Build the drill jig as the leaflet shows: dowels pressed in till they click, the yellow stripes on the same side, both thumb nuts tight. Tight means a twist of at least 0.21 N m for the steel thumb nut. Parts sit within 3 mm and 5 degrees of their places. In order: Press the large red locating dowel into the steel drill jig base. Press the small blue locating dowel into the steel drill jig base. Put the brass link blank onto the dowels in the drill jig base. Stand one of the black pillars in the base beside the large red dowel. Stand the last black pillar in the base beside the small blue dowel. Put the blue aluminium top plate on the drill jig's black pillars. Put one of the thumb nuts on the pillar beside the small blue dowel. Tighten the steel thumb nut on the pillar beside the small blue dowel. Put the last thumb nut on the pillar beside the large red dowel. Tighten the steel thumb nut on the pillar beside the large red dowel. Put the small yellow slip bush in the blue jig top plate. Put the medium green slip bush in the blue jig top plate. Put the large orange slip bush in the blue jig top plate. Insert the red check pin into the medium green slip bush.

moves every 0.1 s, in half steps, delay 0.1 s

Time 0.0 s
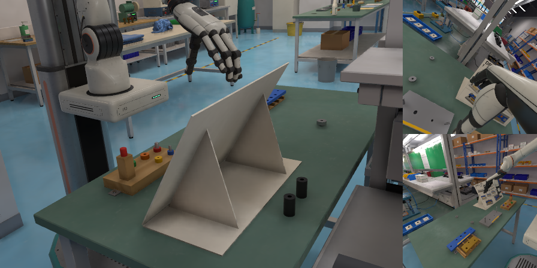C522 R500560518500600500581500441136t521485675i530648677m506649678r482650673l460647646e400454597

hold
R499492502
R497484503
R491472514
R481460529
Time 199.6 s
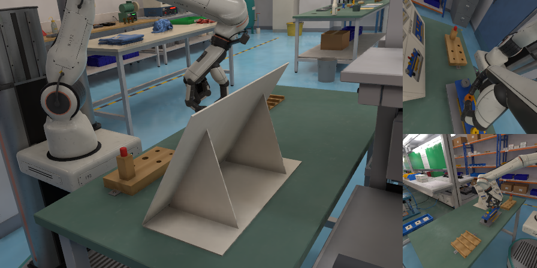C522 R499593529512599501404512476007t526546655i526585657m509564589r486561579l469560572e425495535

R507506501493500521500
R503504500495500512500
hold
hold
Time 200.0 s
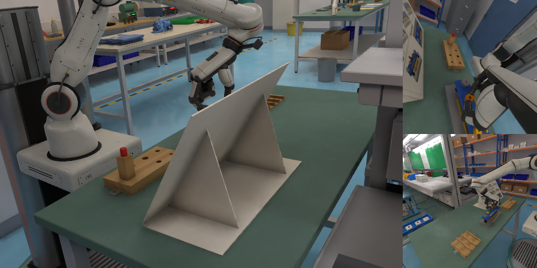C522 R499594529500600497403499476007t525546655i526585656m509564589r486561579l469560572e432499536

hold
hold
hold
R498496499
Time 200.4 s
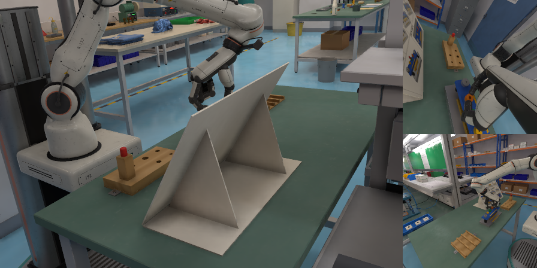C522 R499594530500600497403500476007t525546655i526585656m509564589r486561579l469560572e432499536

hold
hold
hold
R497502500
R497506500
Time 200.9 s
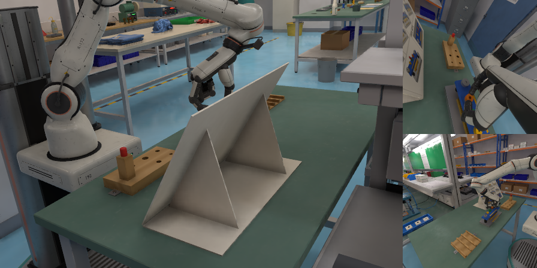C522 R499594529500600497403500476007t525546655i526585656m509564589r486561579l469560572e432499536

R497510500
R498510499
R497508497
R497504497
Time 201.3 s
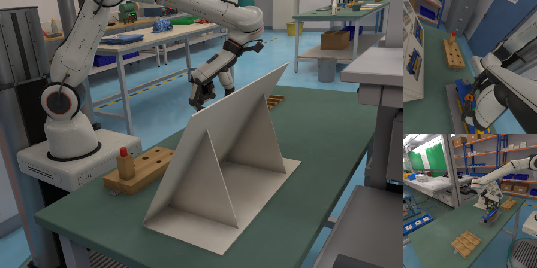C522 R499597530500600497403499476007t525546655i526585656m509564589r486561579l469560572e432499536

R497502500
hold
hold
R498498499
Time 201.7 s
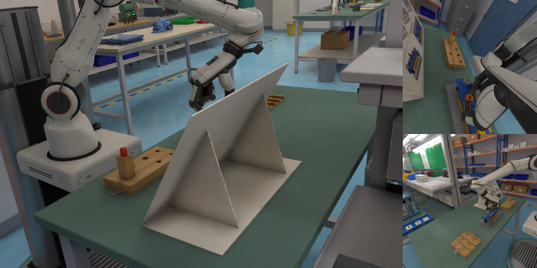C522 R499597530500600497403500476007t525546655i526585656m509564589r486561579l469560572e432499536

Rt501507497i501493497
Rt500502499i500498499
Rt500499500i500501500
Rt500499500i500501500
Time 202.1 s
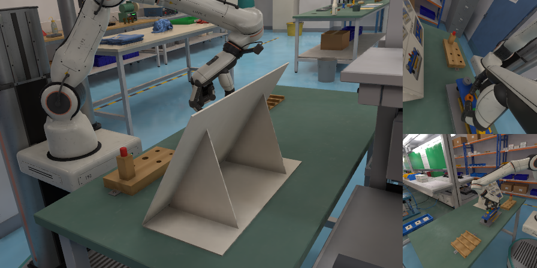C522 R499597530500600497403500476008t525545655i525586656m509564589r486561579l469560572e433499536

Rt500497500i500503500m500499502r500499501l500499501
Rt500496500i500504500
Rt499494500i499507500m500499504r500498503l501498503
Rm500499508r500498506l501498506
Ri499504500m500500509r500498508l502497508
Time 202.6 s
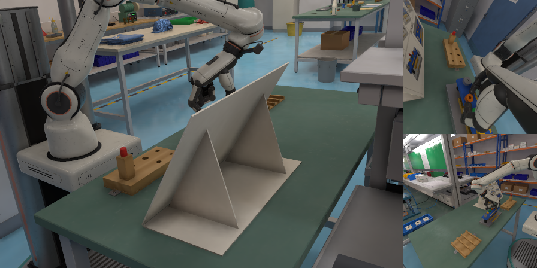C522 R499597530500600497403500476016t525540655i525592656m509563592r486559582l468558574e433499536

Rm500500509r500499508l501499507
Rm500500507r500500507l501499505
Rt500501500l501500503
R498496499r500500503
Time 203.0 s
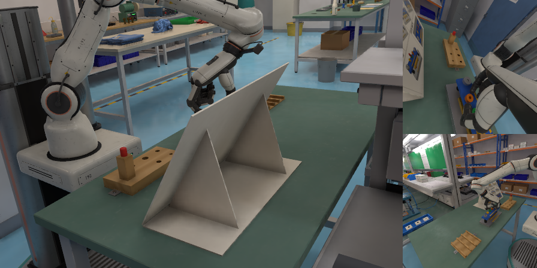C522 R499597530500600497403500476019t524538655i524594656m509562603r486557592l469556583e433499536

R498488499m499500501l501500501
R496474499t500503500i500498500
R488456490t500502499
R479442475500498500500t500504498i500496498m500500498r500500497l500500498
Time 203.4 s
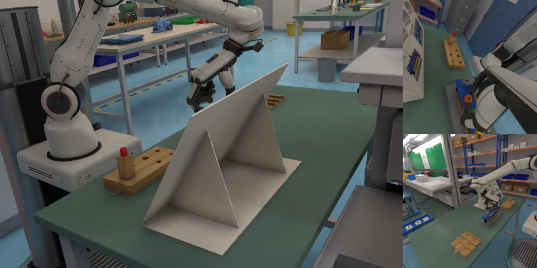C522 R499593529500600497403500476016t524540655i524594656m508562605r486557594l470556585e430498535

R463446454500494500500t500499500i500499500m500500501r499500500l501500500
R448458434500490500500t500502499i500496499m500500499r500500498l500500499
R437468422499488502500t500500501i500500501m500500502r500500502l500500501
R434476417499488502500t500502500i500498500m500500501r500500501
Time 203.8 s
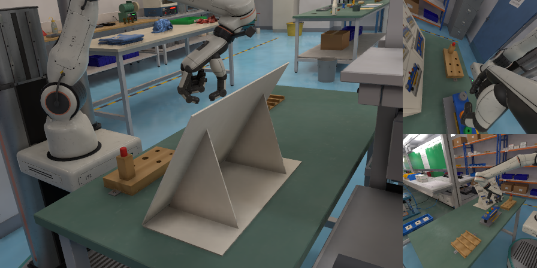C522 R490583518501600498405501470013t524542654i525591656m509562604r486557592l470556584e417492532

R434484417500488503500t500499501i500501501
R432488415497488503500
R432492415497488503500
R431494414497488503500
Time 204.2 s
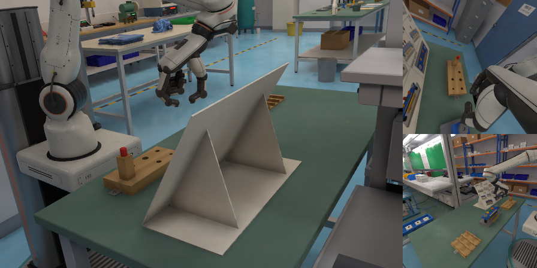C522 R476579500501600499408501461014t524542655i525592657m509561605r486557594l469556584e403488529

R434498417497488503500
R436502418497488503500
R434504414497488503500
R432506413496488502500
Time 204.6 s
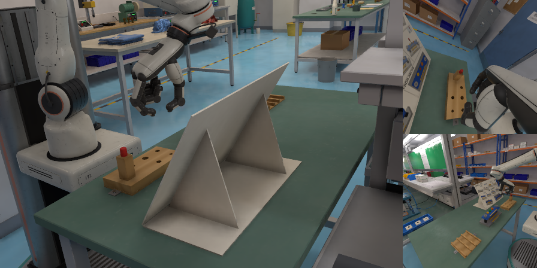C522 R462579482501600500412501452014t524542655i525592657m509561605r486557594l469556584e391486530

R432510415497488500500
R436516421499490502500
R447522433496492502500
R458526447
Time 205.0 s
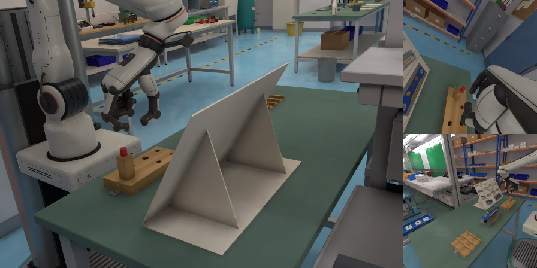C522 R448582464501600501417501445014t524542655i525592657m509562605r486557594l469556584e385486532

R476524470496498502500
R487520487
R495512496
hold
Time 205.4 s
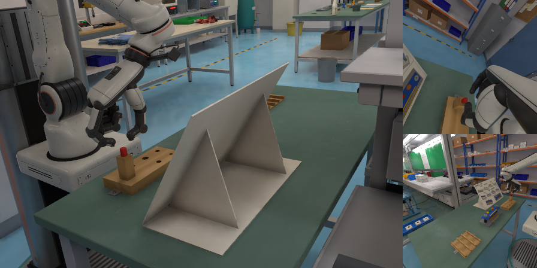C522 R443587459500600500417500444014t524542655i525592657m509562605r486557594l469556584e385486532

hold
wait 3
R500500500
hold
hold
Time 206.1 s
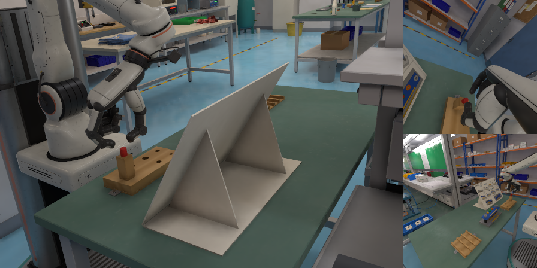C522 R443587458500600499417500444014t524541655i525592657m509562605r486557594l469556584e385486532

R498510499
R501518498
R501524498
R500524500
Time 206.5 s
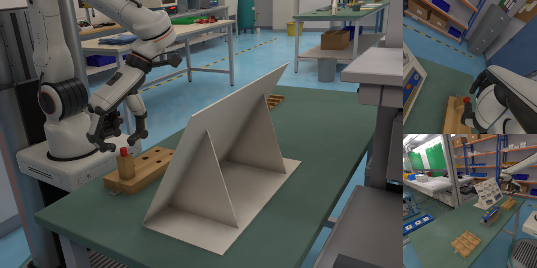C522 R444591458500600499418499443014t524541655i525592657m509562605r486557594l469556584e387486531

R497518500500500500500
R497510500
hold
R500500500
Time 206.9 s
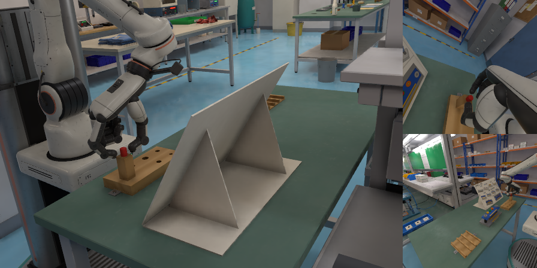C522 R444594458500600499418499443014t524541655i525592657m509562605r486557594l469556584e388486530

hold
Rt500505500i500495500
hold
Ri500494500
Rt500502500i501494500
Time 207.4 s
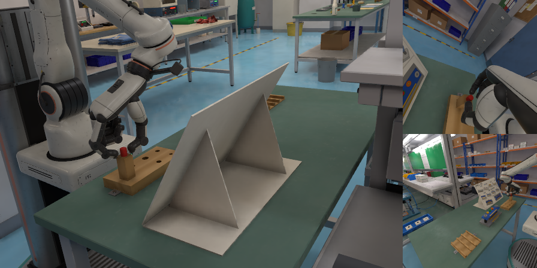C522 R444594458500600499418499443008t524546655i525588657m509561605r486557594l469556584e388486530

Rt500502500i501494499
Rt500502500i501494499
Rt500503500i500494500
Rt500500499i500499499
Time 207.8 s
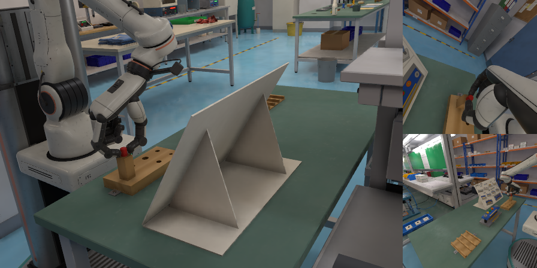C522 R444594458500600499418499443003t524548655i526582657m509561605r486557594l469556584e388486530

Rt501504498i501496497m500500498r500500497l501500498
Rt501508496i501493495m500500495r500500496l501501496
Rt501509496i501492496r500500496
Rt501509496i501491496m500500495r500500496l501501496
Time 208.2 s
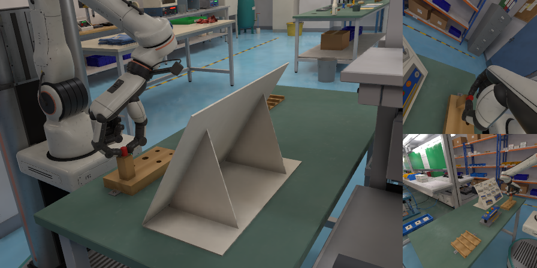C522 R444594458500600499418499443001t524549654i526581656m509562601r486557590l470556581e388486530

Rt501509497m500500496r500500496l501501497
Rm500500496r500501496l501501497
Rm500500496r500501496l500501497
Rm500500496r500501496l500501497
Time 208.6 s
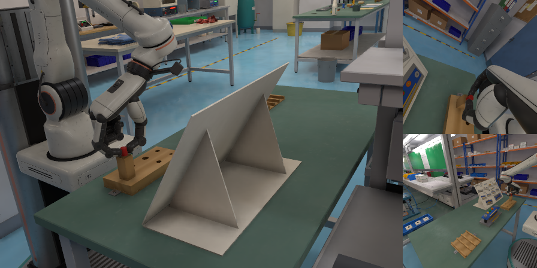C522 R444594458500600499418499443001t524549654i526581656m509562596r486558586l470557577e388486530

Rm500500496r500501496l500501497
Rm500501496l500501497
Rr499502498
hold
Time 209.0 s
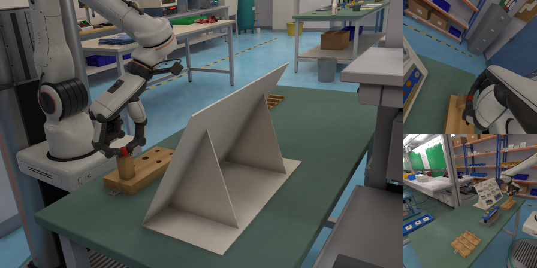C522 R444594458500600499418499443001t524549654i526581656m509562591r486559581l469559573e388486530

Rm500502499r499502498
hold
R500496500
R500490500
R497484500
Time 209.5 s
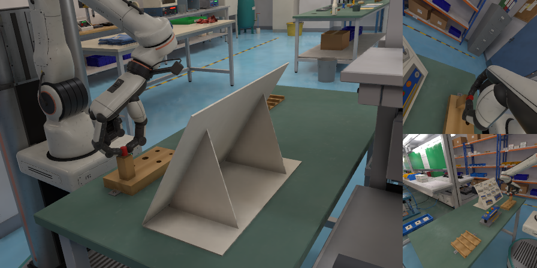C522 R444593458500600499417499444002t524549654i526581656m509564589r485560580l469559573e388486530

R497468500
R500444500
R502432504
R505436509
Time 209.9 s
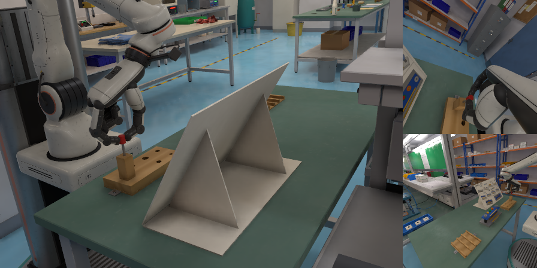C522 R444582458500600499417499444002t524549654i526581656m509564589r485560580l469559573e384486533

R519444524
R539456548
R552468569
R559478580
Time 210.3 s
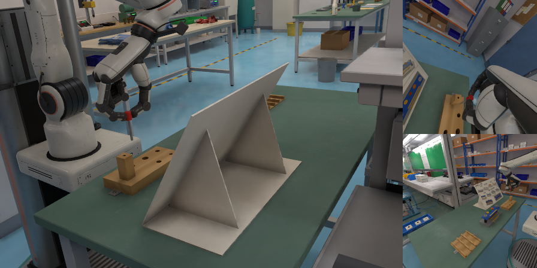C522 R451572468500600498417499444002t524549654i526581656m509564589r485560580l469559573e383486533

R562488582
R563492584
R563494584
R562496582
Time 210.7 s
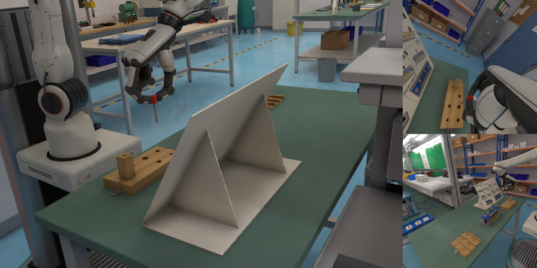C522 R465569486499600497417498444002t524549654i526581656m509564589r485560580l469559573e390486531

R562498585
R562500585
R563500584
R563502584
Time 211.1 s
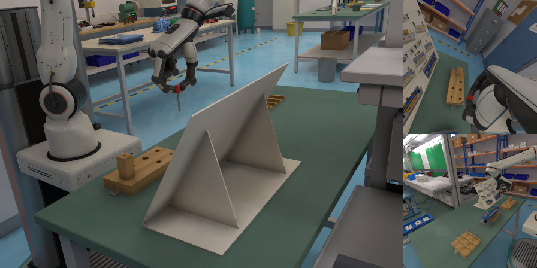C522 R479569505499600497417498444002t524549654i526581656m509564589r485560580l469559573e402488531

R563506584
R563508586
R562510582
R562516582
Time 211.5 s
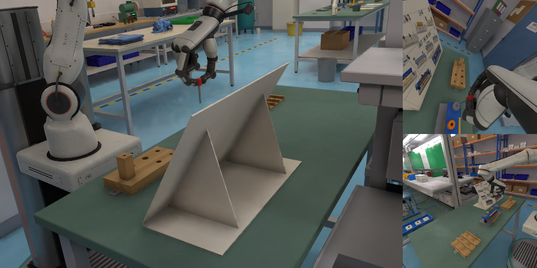C522 R494571524499600497417498444002t524549654i526581656m509564589r485560580l469559572e417492536

R555522574
R544528560
R528528539
R512524520
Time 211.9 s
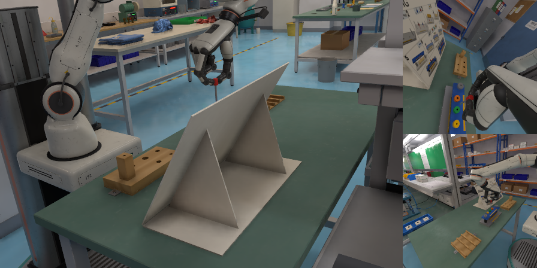C522 R504577537499600498417498444002t524549654i526581656m509564589r485560580l469559572e428497540

R503516505
hold
hold
hold
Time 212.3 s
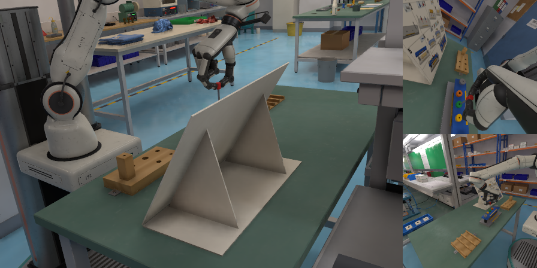C522 R504579538500600498417499444002t524549654i526581656m509564589r485560580l469559572e429498541

hold
R497500497503500500500
R495502496
R495502496503500500500
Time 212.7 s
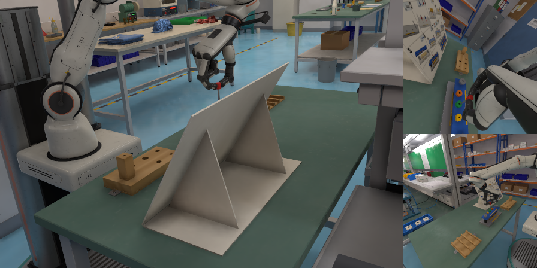C522 R504579538500600500417500444002t524549654i526581656m509564589r485560580l469559572e428497540

R498502499
R498504499
R497506500
R497506500
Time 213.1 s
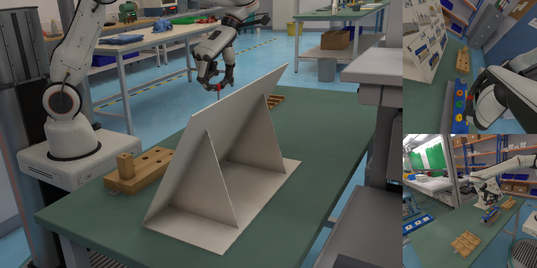C522 R504580538500600501417500444002t524549654i526581656m509564589r485560580l469559572e429497540

R498504499
R498502499
hold
hold
hold
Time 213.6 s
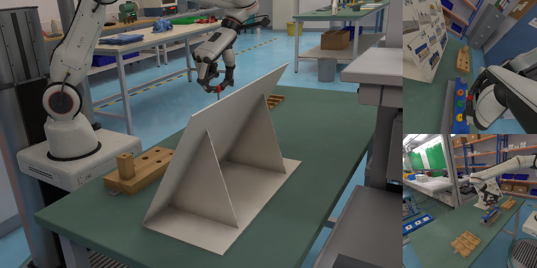C522 R504581538500600501417500444002t524549654i526581656m509564589r485560580l469559572e429498540

hold
hold
R496498499
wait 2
R498498499
hold
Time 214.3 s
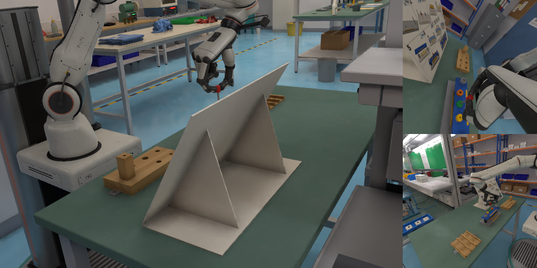C522 R504581537500600501417500444002t524549654i526581656m509564589r485560580l469559572e428497540

R498500499
R497506500
R497512500
R498516499
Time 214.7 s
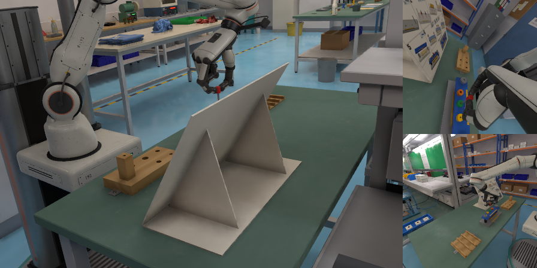C522 R504583538500600501417500444002t524549654i526581656m509564589r485560580l469559572e429498540

R498520499
R497522500
R498524499
R498524499
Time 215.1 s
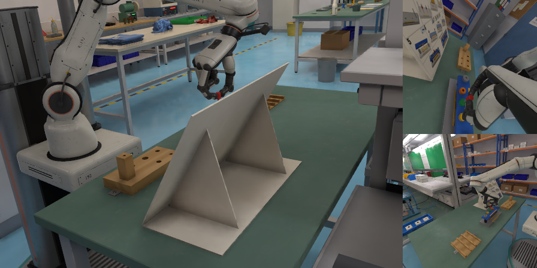C522 R504588538500600500417500444002t524549654i526581656m509564589r485560580l469559572e430498541

R497522497
R496518499
R498514499
R498510499
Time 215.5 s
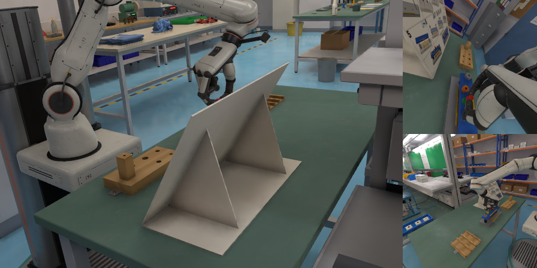C522 R504593537500600501417500444002t524549654i526581656m509564589r485560580l469559572e431499541

hold
hold
R497498500
hold
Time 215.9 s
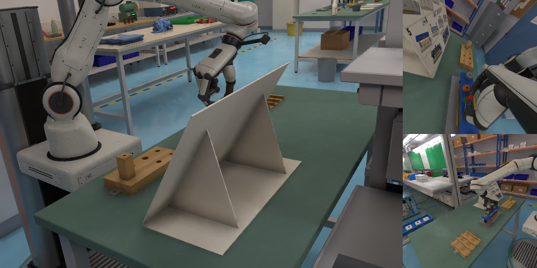C522 R504594538500600501417500444002t524549654i526581656m509564589r485560580l469559572e431499541

hold
Rt501505498i501496498
Rt499500500i500499500
Rt500499500i500501500
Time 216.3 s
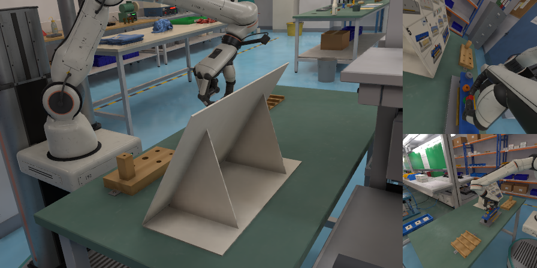C522 R504594538500600501417500444003t524549654i526581656m509564589r485560580l469559572e431499541

Rt500498500i500501500
Rt501498500i500502500
Rt501497500i500503500
Rt500493500i499509499m500498506r500500504l501498503
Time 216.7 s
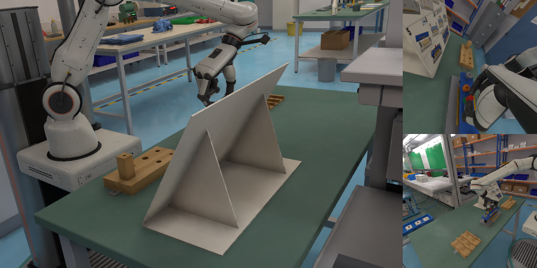C522 R504594538500600501417500444007t524546654i526584657m509564589r485560580l469559573e431499541

Rt500495500i499507500m500497510r500498505l501496505
Rt500498500i499505500m500498511r501496506l501498507
Rm500500508r500498507l500499505
Rm500500506r500499506
